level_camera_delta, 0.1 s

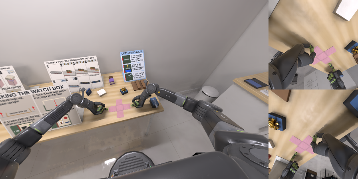R -33 586 401, -95 26 -19, 26 97 5, 0, tips 33 78 95, 29 108 122, 5 41 64, -10 38 59, -22 37 55. L -205 586 370, 95 26 19, 25 -97 4, 0, tips 33 -78 95, 29 -108 122, 5 -41 64, -10 -38 58, -22 -37 55. Base. Camera 653, 0 73 68, 100 0 0

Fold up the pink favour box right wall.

R491502498500500500500t499501500i500502499m500500501r500500500l500500500 L508502501500500500500t501500500i500498499m500500501r500500500l500500501 B500500500
